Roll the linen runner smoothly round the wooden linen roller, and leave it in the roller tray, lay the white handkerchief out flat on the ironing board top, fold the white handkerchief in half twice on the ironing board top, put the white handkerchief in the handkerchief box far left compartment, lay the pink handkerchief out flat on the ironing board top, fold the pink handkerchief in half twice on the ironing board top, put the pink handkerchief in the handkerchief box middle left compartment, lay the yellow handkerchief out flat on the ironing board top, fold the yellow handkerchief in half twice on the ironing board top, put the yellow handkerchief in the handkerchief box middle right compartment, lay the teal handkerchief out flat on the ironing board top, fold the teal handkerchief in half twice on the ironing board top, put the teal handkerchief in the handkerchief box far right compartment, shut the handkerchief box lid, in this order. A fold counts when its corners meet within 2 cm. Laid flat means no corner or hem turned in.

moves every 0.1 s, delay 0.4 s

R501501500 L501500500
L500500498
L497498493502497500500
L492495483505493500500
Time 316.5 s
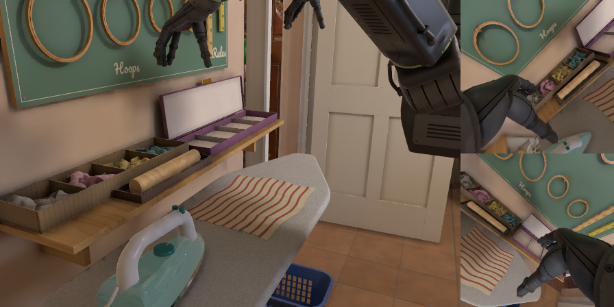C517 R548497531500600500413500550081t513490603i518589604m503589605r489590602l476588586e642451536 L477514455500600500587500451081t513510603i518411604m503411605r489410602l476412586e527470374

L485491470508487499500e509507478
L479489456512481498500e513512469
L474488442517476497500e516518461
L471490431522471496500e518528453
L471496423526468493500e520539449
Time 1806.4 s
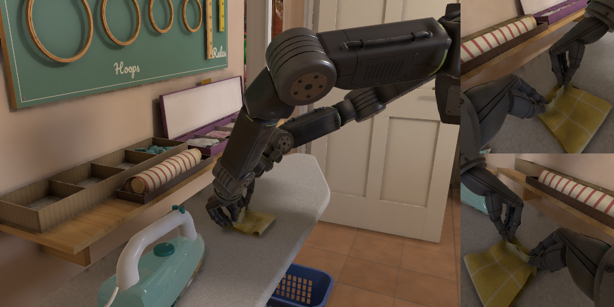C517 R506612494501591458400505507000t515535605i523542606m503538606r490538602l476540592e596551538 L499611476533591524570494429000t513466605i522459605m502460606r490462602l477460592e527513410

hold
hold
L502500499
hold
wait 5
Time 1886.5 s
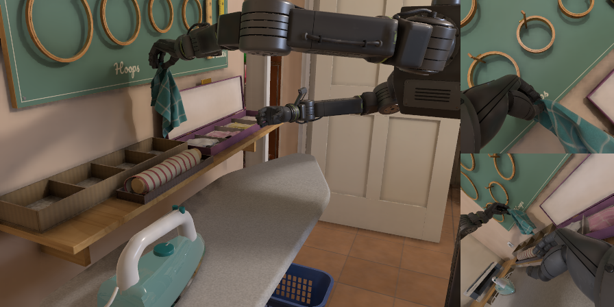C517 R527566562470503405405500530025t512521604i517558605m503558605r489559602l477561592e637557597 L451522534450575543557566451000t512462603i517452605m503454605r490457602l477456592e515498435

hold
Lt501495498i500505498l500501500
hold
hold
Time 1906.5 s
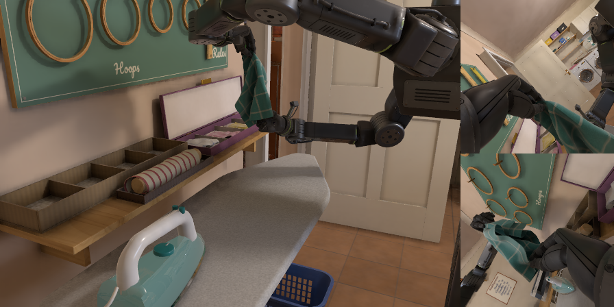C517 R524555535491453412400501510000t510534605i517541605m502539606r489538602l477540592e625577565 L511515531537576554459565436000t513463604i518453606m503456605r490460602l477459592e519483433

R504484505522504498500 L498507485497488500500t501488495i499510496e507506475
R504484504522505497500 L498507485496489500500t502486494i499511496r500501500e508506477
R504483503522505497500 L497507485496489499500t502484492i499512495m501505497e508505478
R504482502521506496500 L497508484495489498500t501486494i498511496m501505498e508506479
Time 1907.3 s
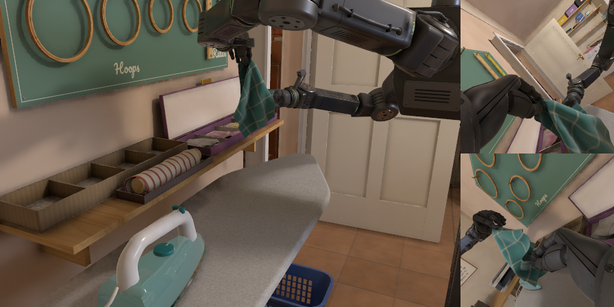C517 R526546539481498402402500519000t510535605i517541605m502539606r489538602l477540592e629562592 L509519522524579556476560424000t513462603i519453606m503456605r490461602l477459592e523486418

R504482500522507497500 L498513484495489497500t501486494i499511496m500505498l500501500e509506483
R503483500522507496500e491477508 L498514485495489497500t502484493i499512495m501505497e508506484
R502483500521507496500 L499514486495488497500t501490496i499509497m501504498e509504485
R502484500521507496500 L500514488494489497500t500493497i499508497m501503498e508501487
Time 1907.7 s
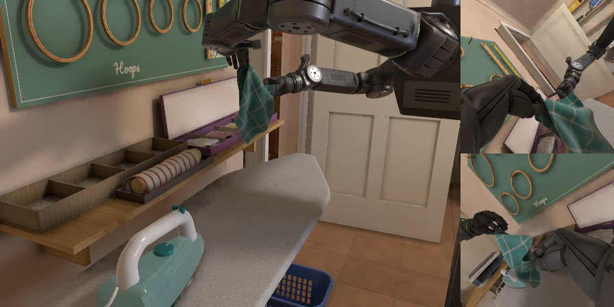C517 R526541540475521405403499525000t510535605i517541605m502539606r489538602l477540592e628545605 L507522517520582554489557419000t513462604i518453606m503456605r490461602l477459592e526487411

R502485499522507496500 L501513489495489496500
R502486499522506497500 L501512491496489496500
R502486498522505498500 L502512493497489495500
R502487498522504498500 L502512494498490495500e505502493
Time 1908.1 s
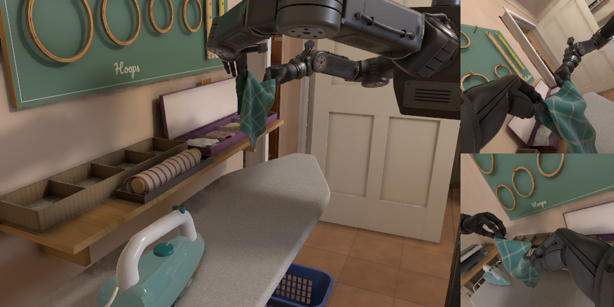C517 R527537540471543414405497531000t510535605i517541605m502539606r489538602l477540592e626537608 L506526513516584552501553415000t513462604i518453606m504456605r490461602l477460592e528489406

R502487497522504499500 L502511495498490495500e504503494
R502488497522504499500 L502512495498490495500
R502489496522504498500 L502512495498490495500
R502490496522503498500 L503513495498490494500
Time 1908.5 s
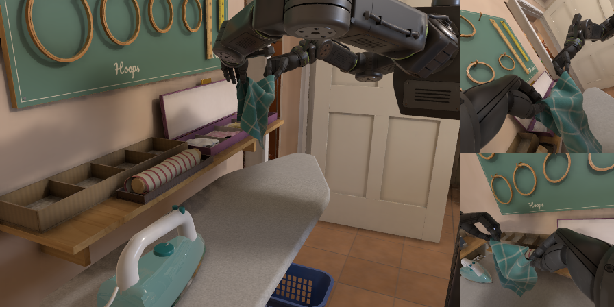C517 R527533540467562428407492536000t510535605i517541605m502539606r489538602l477540592e621532609 L506530510514585550513549414000t514463604i519453606m504456605r490461602l477460592e531489403

R502491496522503498500e475469495 L503513495498490494500e503498497
R502492495522503498500e477462495 L502513496498490495500e502498498
R502493495521503498500e478459495 L502512497498491495500e501498499
R502495497516502499500e484468495 Le500497500
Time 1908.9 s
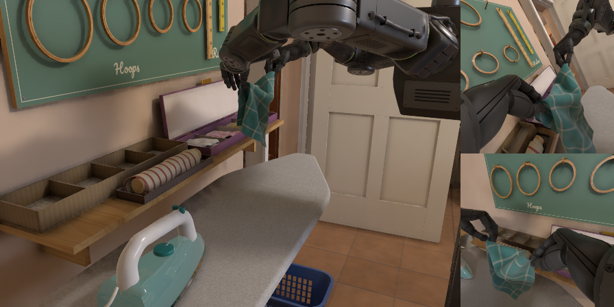C517 R527529540466578448408484537000t510536605i517541605m502539606r489538602l477540592e612524608 L506534509514585550526546415000t514463604i519453606m504456605r490461602l477460592e532489401

L502505499499496498500
hold
L501501500500499500500
R501500500501500500500
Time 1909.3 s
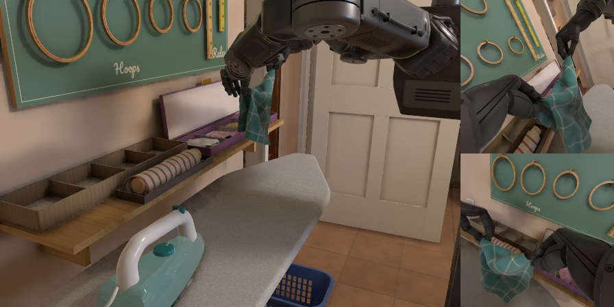C517 R528528539466588466409479536000t510536605i517541605m502539606r489538602l477540592e607516607 L507537508514586550536542417000t514463604i519453606m504456605r490461602l477460592e533489400

R501500499
hold
hold
hold
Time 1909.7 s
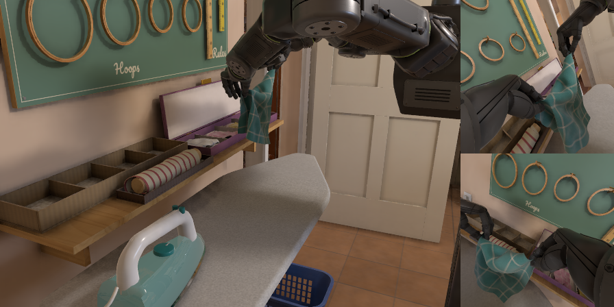C517 R528527540466589471409477535000t510536605i517541605m502539606r489538602l477540592e605512606 L507538508514586550539542418000t514463604i519453606m504456605r490461602l477460592e533488401

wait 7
R501501500502499500500 L502500500500500499500t500494498i499506498m500502499r500499500l500498500
R500501500504498501500e499491499 Lt499499499i499504498m500500499r500496500l500497500
R499501500506497501500e499487500 L501500500501500498500t499509501i499496499m500493500r500490500l499488500
R499501500507497501500e500484501 L500501499t499506501i499500499m500497500r500492500l500493500
R499501501507496501500e501485501 L500501498501500498500t499511501i499494500m500491500r500490500l500488500
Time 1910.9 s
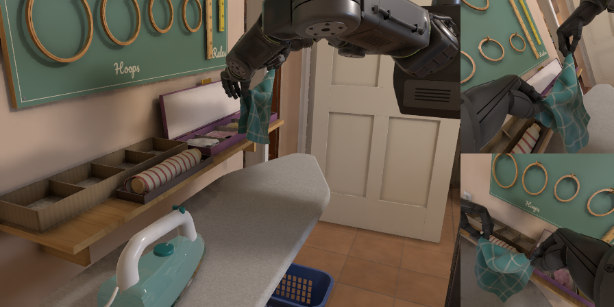C517 R528527539466590471409477535000t510536605i517541605m502539606r489538602l477540592e604511606 L507538508514586550539542418000t514463604i519453606m504456605r490461602l477460592e533488400

R498501501507496501500e501485501 Lt500504500i500498500m500497500r500495500l501496500
R499501501507496502500e501485500 L500500497t500508500i500493500m500493500r500492500l501493500
R499501501507496502500e501485500 L500500497501500498500t500511500i500489500m500490500r500490500l500491500
R499501501509495501500e500482499 L500501496501499496500t500514500i500486500m500487500r500489500l500489500
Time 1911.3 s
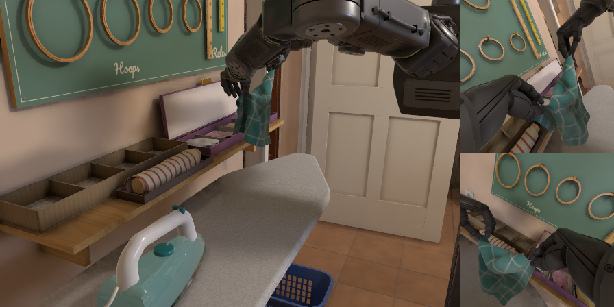C517 R527527540466591475409475531000t510536605i517541605m502539606r489538602l477540592e604509606 L507538508515585550539541418004t513468604i518451605m504452605r490454602l476452592e533489400

R498501501511493500500e499482498 L500501495501497493500i500490500r500490500l500490500
R497501501512492499500 L500502493501496491500l500493499
R497501500513492498500 L500503491501496490500
R496501501513492498500 L500505488501495490500
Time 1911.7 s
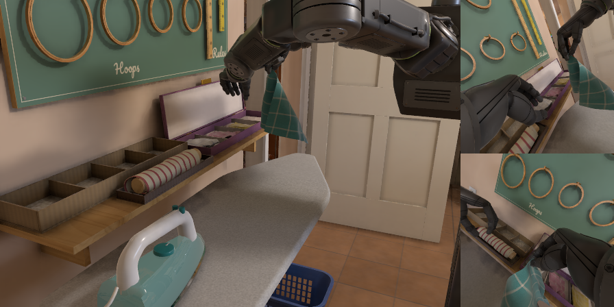C517 R526528540466592480408471526000t510536605i517541605m502540606r489538602l477540592e604504606 L506538507516585551540541418020t512477605i517444605m504444605r490444602l477443592e533490400

R496501500513492498500 L499506486501495490500r500499500
R495501500513491499500 L499507484501495490500
R495502500513491499500 L499508484501495490500
R495502499513491499500 L499509484501495490500
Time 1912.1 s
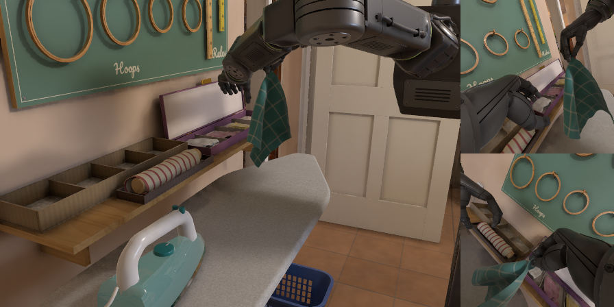C517 R525528541468594490406469514000t510536605i517541605m502540606r489538602l477540592e603498605 L506538505522582552546538420040t512487604i518434605m504435605r490435602l477433591e534492397

R495502500513491499500 L500509485501495490500
R496502500513491499500 L501509486501495490500
R497502501514492499500 L501510488501496490500t500499500r500501500l500501500
R497502500515493498500 L501510489501496489500i500501500
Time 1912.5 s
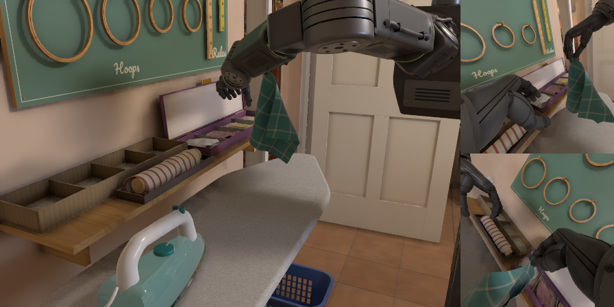C517 R523528541470595499405470502000t510536605i517541605m502540606r489538602l477540592e602497604 L506540501527579554554534423040t512487604i518434605m504435605r490434602l477432591e536494395

R497502500516494498500 L501511490502497489500i500501500e505515494
R496502500517494498500e490486489 L501511491503497489500t500494500i500503500m500501500r500501500
R496502499517494498500e489485488 L501511492504498489500t500498500i500502500m500502500r500501500l500501500
R496502499518495498500e489483487 L502512492504498489500t500494500i500503500r500501500e503512496
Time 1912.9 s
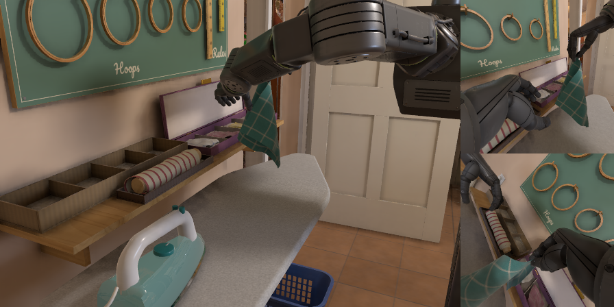C517 R522529541471595509405472489000t510536604i517541605m502540606r489538602l477540592e600495603 L505542497533575557561529426040t512487604i518434605m504435605r490434602l477432591e539498392

R496503499518495498500e489480485 L502513492503498489500t500501500i500501500m500502500r500502500l500502500
R496504499518495498500e490475483 L502515492503498489500t500501500
R496503499517495498500e492471481 L502516493503498489500t500501500m499500500l500502500
R497503499517495498500e492474481 L503517493504498489500m500501500r500501500
